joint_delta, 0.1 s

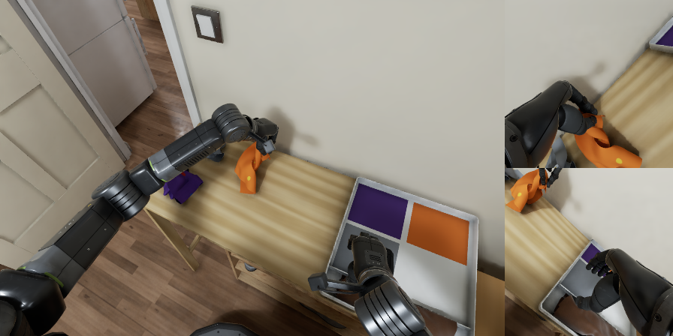R joints 53 60 -53 130 44 -75 52, 439 -203 976, 11 4 -99, 97 19 12, 58, tips 15 10 124, 21 83 125, 4 83 126, -12 83 121, -27 86 109. L joints 67 20 -50 71 41 -72 23, 658 117 966, 5 -1 -100, -97 24 -5, 0, tips 14 -35 124, 23 -48 125, 6 -51 125, -10 -43 56, -22 -42 51. Torso joints 311. Base. Camera 182 -123 1613, 50 31 -81, 47 -88 -5

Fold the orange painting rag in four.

R485525508493521579446499t500500499i500501500m500500500r499501500l500500500 L512514507551503467523500t502483494i498506498m499506497r499500501l500500501 B500500500
